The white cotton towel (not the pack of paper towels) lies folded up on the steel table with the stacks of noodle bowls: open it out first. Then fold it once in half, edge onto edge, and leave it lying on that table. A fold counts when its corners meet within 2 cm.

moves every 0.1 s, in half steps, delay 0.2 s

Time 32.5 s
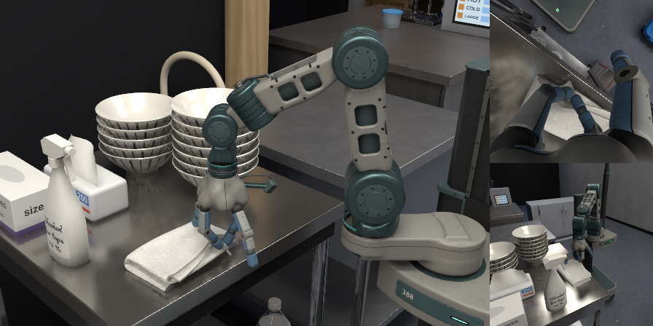C525 R489674525500600500422500437001t500491658i598500656m500511657r402500656e551572517

hold
hold
hold
hold
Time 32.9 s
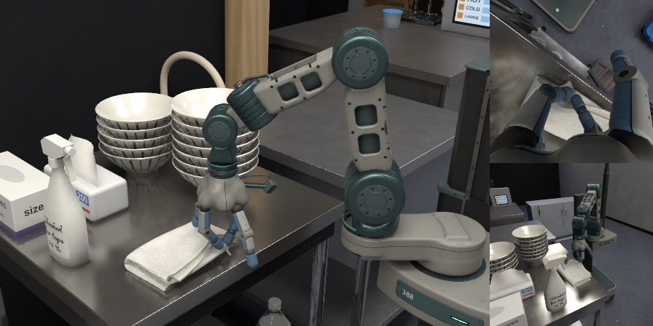C525 R489674525500600500422500437001t500491658i597500656m500511657r403500656e551572517

R480466517506502505500
R460434536512506513500
R449426544513510515500
R448440546511516514500
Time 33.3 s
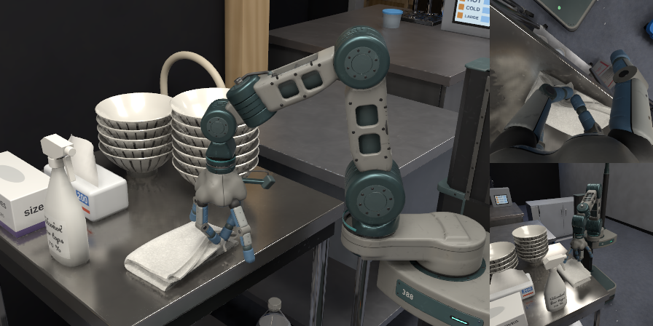C525 R486670528497600503421499438001t500491658i597500656m500511657r403500656e552572517

R445454547509524513500
R447464547509532513500
R446474549506534514500
R446484549505532516500
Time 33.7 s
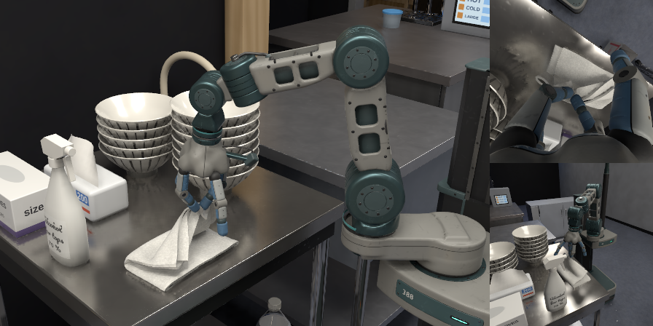C525 R477659536489599510415496447000t500491658i597500656m500511657r403500656e551572517

R445490551506532519500
R445494551506532519500
R444502550505532521500
R443510552504532520500
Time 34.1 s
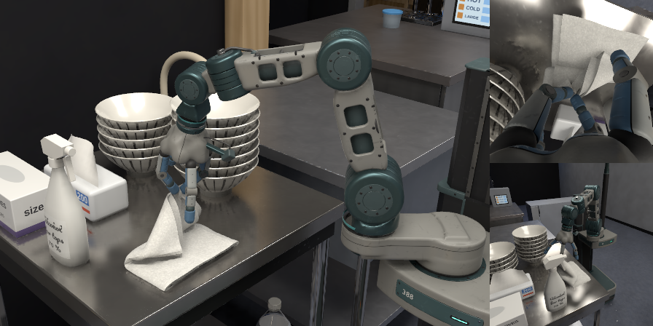C525 R464654549481596519405487472000t500491658i597500656m500511657r403500656e545574519

R444524550503532521500
R444538550504530522500
R447546547503528521500
R452550543503526521500
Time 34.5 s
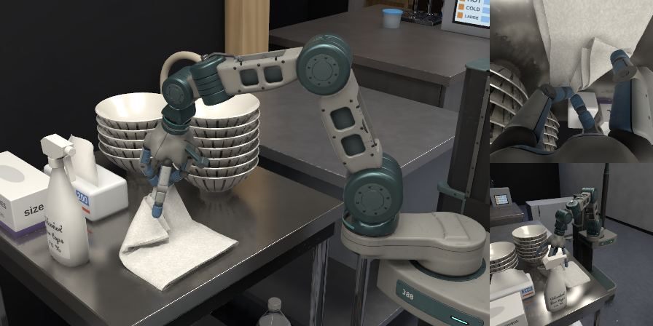C525 R452658560473593526404474494000t500491658i597500656m500511657r403500656e536577522

R458554539501522521500
R461558534502520519500
R465562530501518516500
R471564526500514513500t500528480m500461468
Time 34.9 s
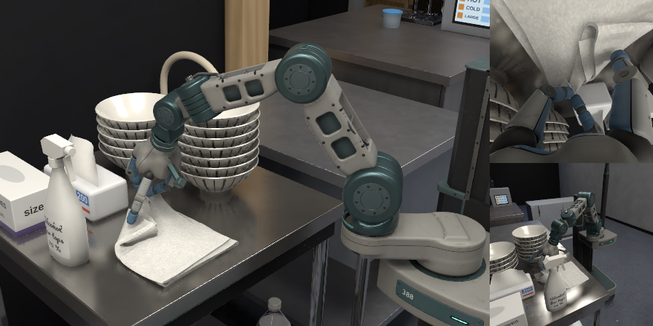C525 R442668570466588533409461511000t500491658i597500656m500511657r403500656e527583526

R483542516500508509500t500518486i507500496m500471478r493500496
Rt500499495i515500491m500494493r482500489
Rt500486500i520500487m500512500r482500489
Rt500485501i520500486m500516501r486500490
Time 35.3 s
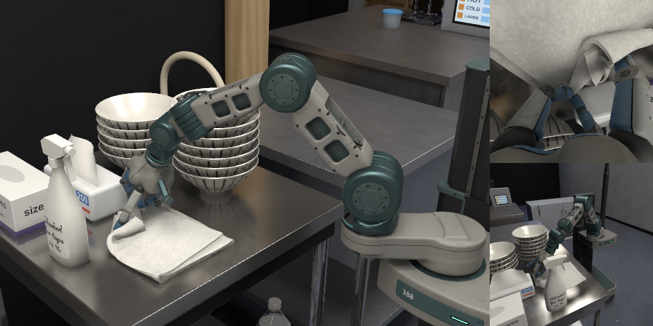C525 R437678574462585536414453519001t500491657i601500654m500510657r400500654e521588529

Rt500485503i518500486m500517503r488500490
Rt500494501i513500489m500508501r491500492
Rt500499500i509500491m500502500r495500496
Rm500499500
